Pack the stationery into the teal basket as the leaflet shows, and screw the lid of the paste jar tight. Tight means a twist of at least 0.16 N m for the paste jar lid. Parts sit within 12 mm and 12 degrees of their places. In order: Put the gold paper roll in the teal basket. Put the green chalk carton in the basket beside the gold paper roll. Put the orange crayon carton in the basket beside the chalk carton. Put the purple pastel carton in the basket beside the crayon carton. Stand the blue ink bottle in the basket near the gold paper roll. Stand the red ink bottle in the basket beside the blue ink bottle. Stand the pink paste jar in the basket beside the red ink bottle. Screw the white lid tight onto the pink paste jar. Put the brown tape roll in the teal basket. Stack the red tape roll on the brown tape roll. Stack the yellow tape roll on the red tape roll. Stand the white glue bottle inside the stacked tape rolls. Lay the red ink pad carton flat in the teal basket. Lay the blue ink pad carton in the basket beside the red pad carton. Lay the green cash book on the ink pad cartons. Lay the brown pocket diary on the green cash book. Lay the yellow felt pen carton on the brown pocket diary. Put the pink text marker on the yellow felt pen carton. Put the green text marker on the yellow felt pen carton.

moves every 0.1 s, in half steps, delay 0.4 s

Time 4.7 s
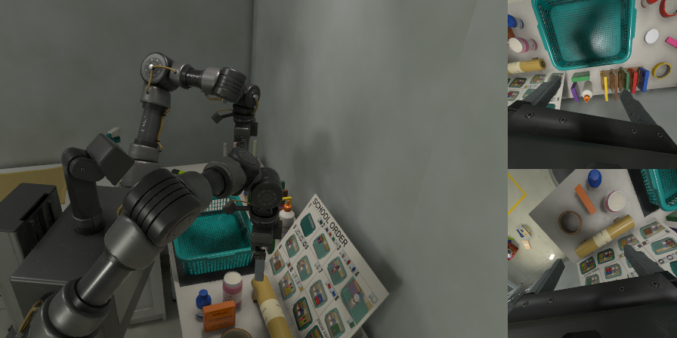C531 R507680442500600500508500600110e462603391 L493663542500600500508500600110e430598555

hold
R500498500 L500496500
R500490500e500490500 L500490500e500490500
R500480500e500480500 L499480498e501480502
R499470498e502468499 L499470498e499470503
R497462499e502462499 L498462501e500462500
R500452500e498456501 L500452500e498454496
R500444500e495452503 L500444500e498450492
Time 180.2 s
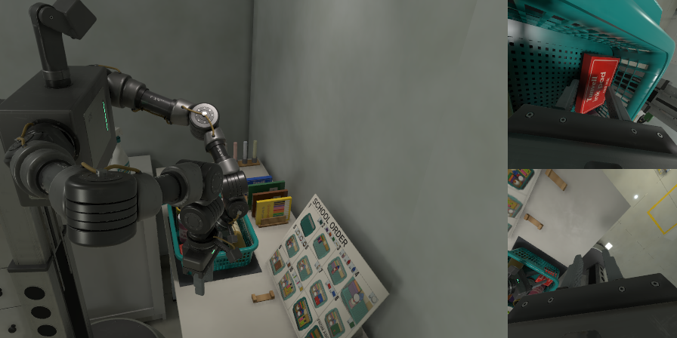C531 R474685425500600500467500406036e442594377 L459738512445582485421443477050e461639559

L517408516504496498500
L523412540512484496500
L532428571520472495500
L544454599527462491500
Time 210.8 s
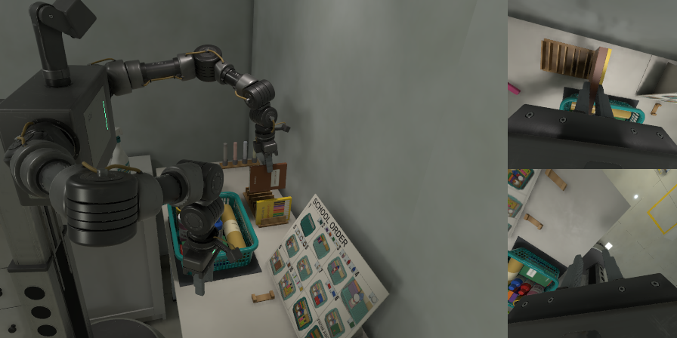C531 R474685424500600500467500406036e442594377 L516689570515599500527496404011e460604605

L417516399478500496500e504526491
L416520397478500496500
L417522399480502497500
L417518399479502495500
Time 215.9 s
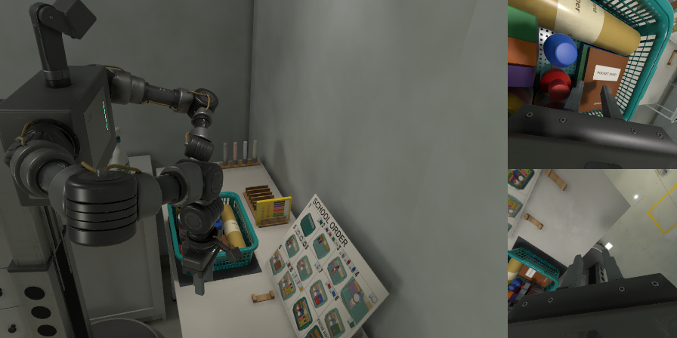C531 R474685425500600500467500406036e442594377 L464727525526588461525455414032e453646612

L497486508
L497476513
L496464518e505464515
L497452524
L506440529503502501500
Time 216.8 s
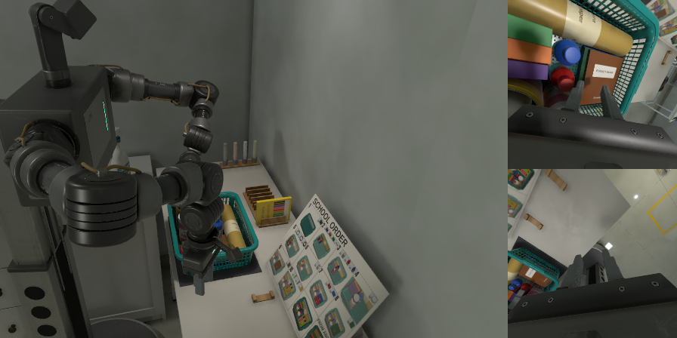C531 R474685425500600500467500406036e442594377 L463719529526588461525455414032e454640616

L613500559524500508500e517458471
L611500560524500508500e520458461
L611498560525500505500
L613500564525500505500
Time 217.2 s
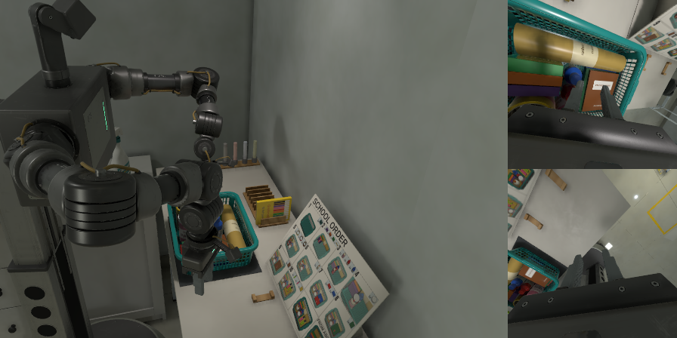C531 R474685425500600500467500406036e442594377 L476711539523593470525465410032e455628618

L610500563525500505500
L603500558522500504500
L591502546520500503500
L566500534515500503500
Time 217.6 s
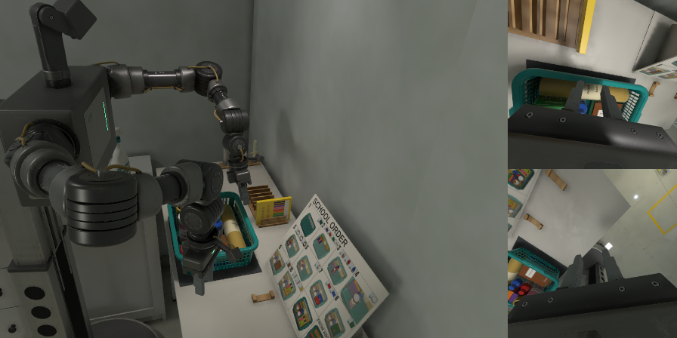C531 R474685425500600500467500406036e442594377 L496711549518597484527479406032e459620611

L544500520512500501500
L521500510
hold
L499500503
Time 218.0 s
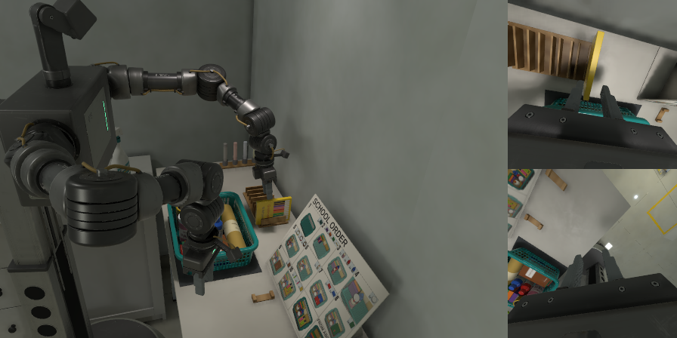C531 R474685425500600500467500406036e442594377 L519711562514599500527496404032e463618596

hold
hold
L501508502500500500503
L500516504
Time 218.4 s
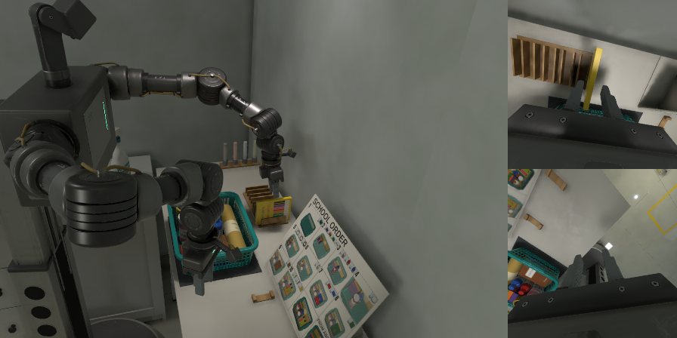C531 R474685424500600500467500406036e442594377 L523711564513599504527500404032e464619589

L503530505
L504538504500500500497
L508542503
L507538501
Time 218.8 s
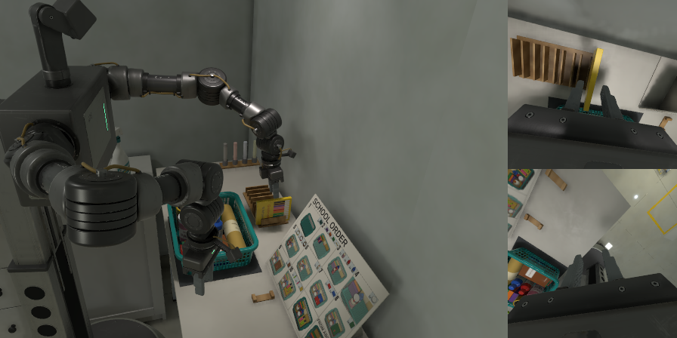C531 R474685424500600500467500406036e442594377 L523712564513599504527500404032e464619589

L506526499
L503514501
L503504501
hold
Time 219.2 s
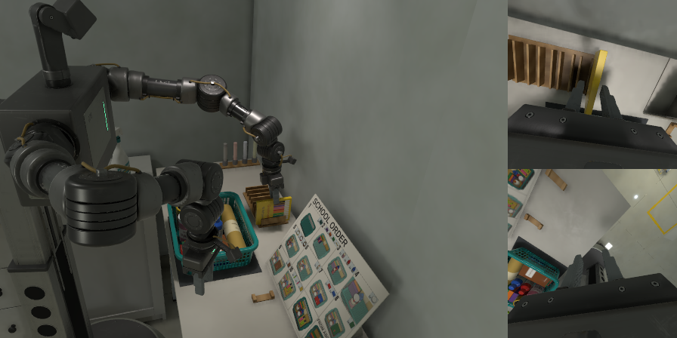C531 R474685425500600500467500406036e442594377 L524720565513599504527500404030e464625586

hold
hold
L498500501500500500470
hold
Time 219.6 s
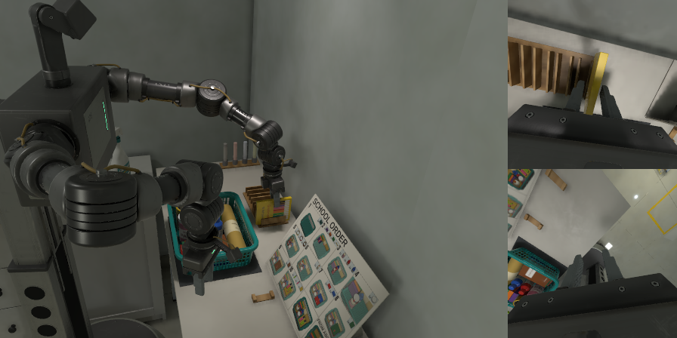C531 R474685425500600500467500406036e442594377 L525723565513599504527500404030e464628584

L500500500
hold
hold
hold
hold
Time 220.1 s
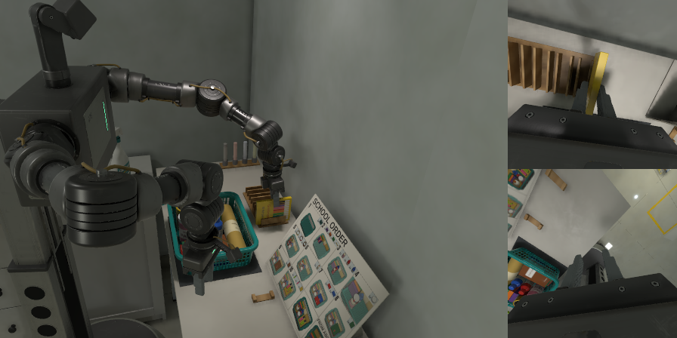C531 R474685424500600500467500406036e442594377 L525723565513599504527500404013e464628584

hold
L499494503
L499484503
L499460503
L498436501
L497414499
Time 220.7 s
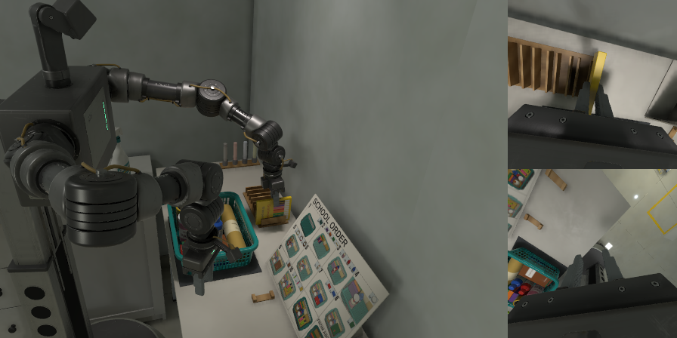C531 R474685424500600500467500406036e442594377 L525723565513599503527499404011e464628584

L492404493
L476406474495500498500
L453420456488500499500e489438553
L429450435483500497500e486462561
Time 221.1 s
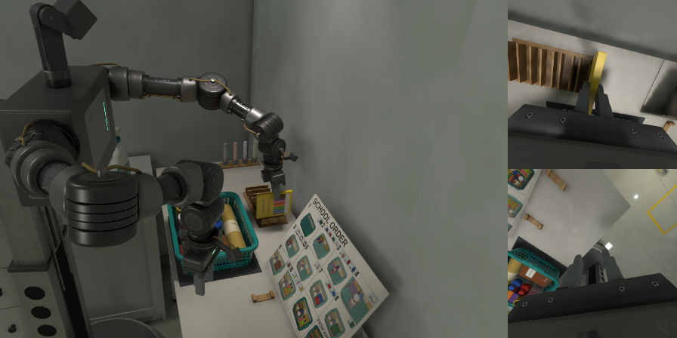C531 R474685424500600500467500406036e442594377 L525716565514599503527500404011e465623587

L412476419480500497500e487488554
L404496412479500495500e490512546
L403502410478500496500e492518533
L402506408478500496500e496524522
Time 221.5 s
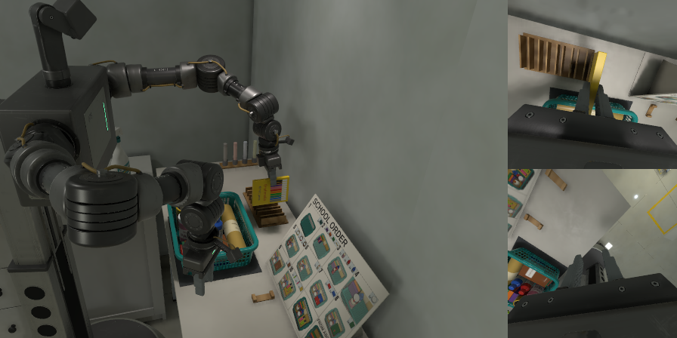C531 R474685424500600501467500406036e442594377 L519696559515599499527495404011e463610594

L404504412478500496500e498524510
L404498412478500496500e503522496
L406498413478500496500e504522487
L409500414478500496500
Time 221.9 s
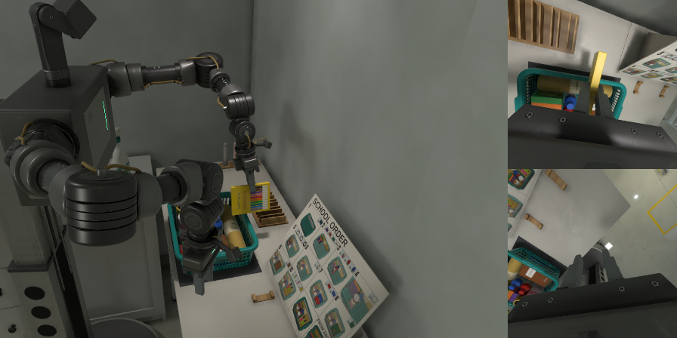C531 R474685425500600500467500406036e442594377 L500695541520597485527480406011e461610603

L412516419480500497500
L429536435485500497500
L453560456487500497500
L476558479
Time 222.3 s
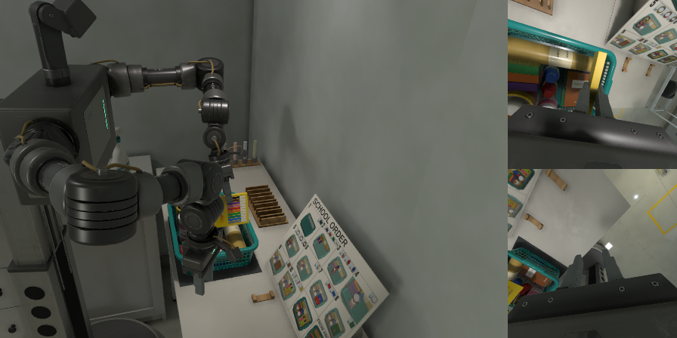C531 R474685425500600500467500406036e443594377 L481695524523593471526465410011e461614603

L493542495
L498520501
L498508501
hold
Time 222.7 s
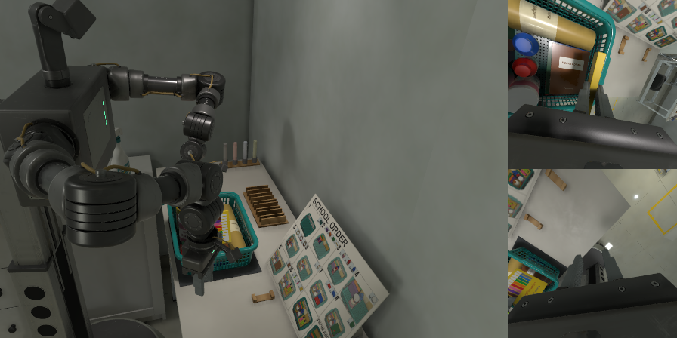C531 R474685424500600501467501406036e442594377 L469701512525589462525456414011e463625597

hold
hold
L501506502
L501512502
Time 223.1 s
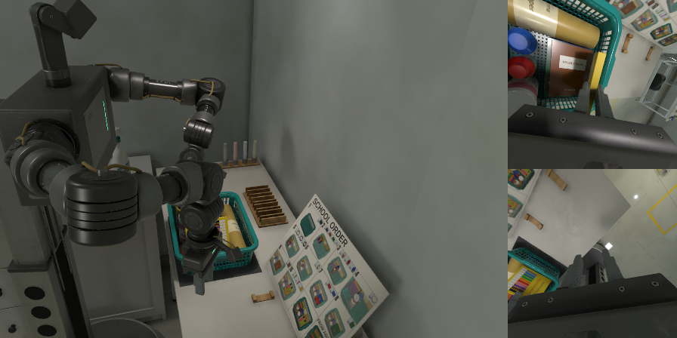C531 R474685425500600500467500406036e442594377 L468707512525589461525455414011e462630597

L499522503
L499526503499502498500
L497526504
L497520504
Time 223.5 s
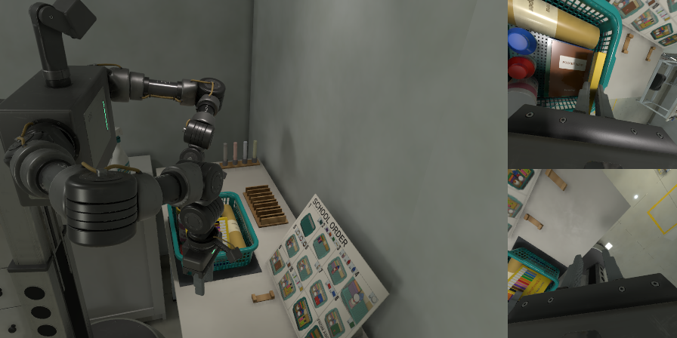C531 R474685425500600500467500406036e442594377 L468708511525589461525455414011e462631597

L498514501
L498510501
hold
hold
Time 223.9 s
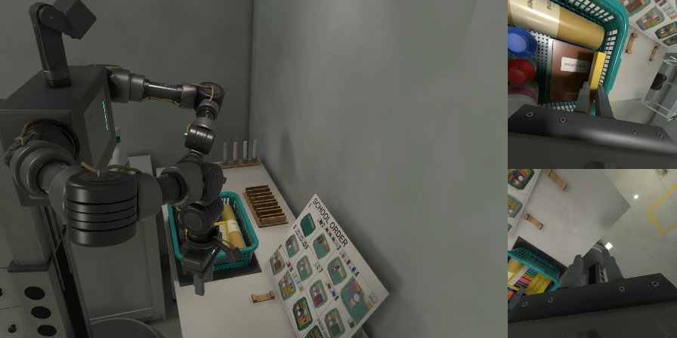C531 R474685424500600500467500406036e442594377 L468712512526588461524455414011e461635598

L499508498503500501500
hold
hold
L500500500500500500500
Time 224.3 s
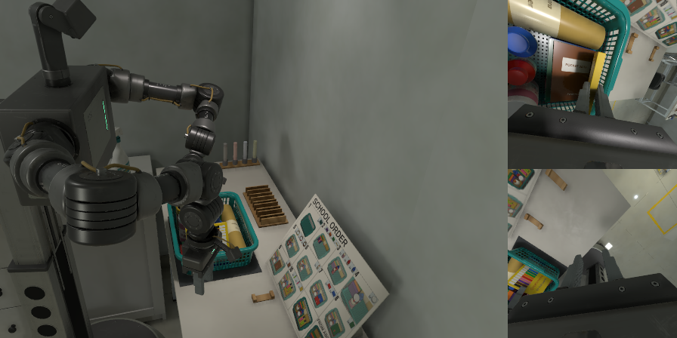C531 R474685425500600500467500406036e442594377 L468713512526588460524454415011e460637600

hold
hold
hold
L500500500
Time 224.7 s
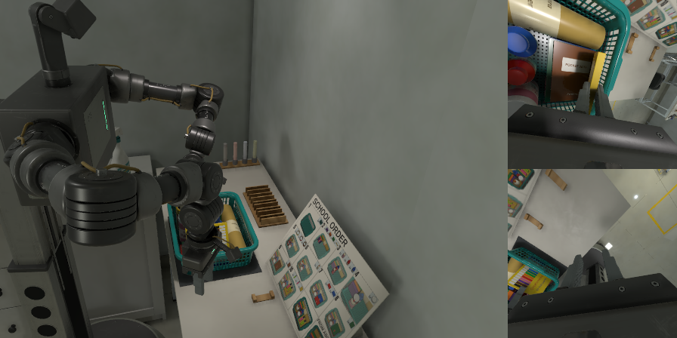C531 R474685425500600500467500406036e442594377 L468713512526588460525454415011e460637600

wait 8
L500500500500500500523
hold
hold
hold
hold
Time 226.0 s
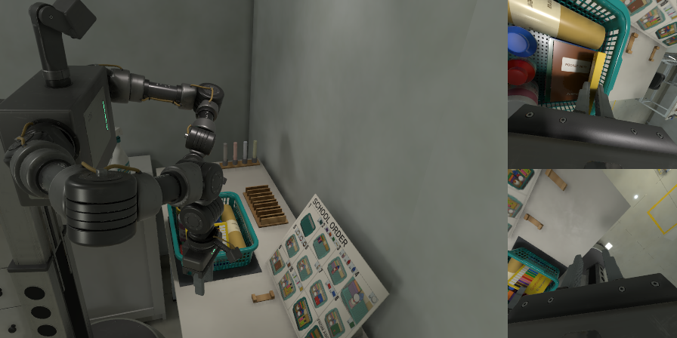C531 R474685425500600500467500406036e442594377 L468713512525588460525454415011e460636600

hold
L498502501
L497508504502500499500
L496512511
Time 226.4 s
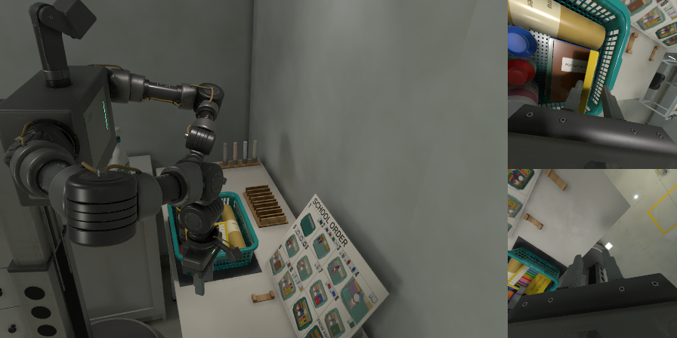C531 R474685425500600500467500406036e442594377 L468713512525588460525454415034e460636600

L493514517
L491516522
L492518524
L493520526
L493522526
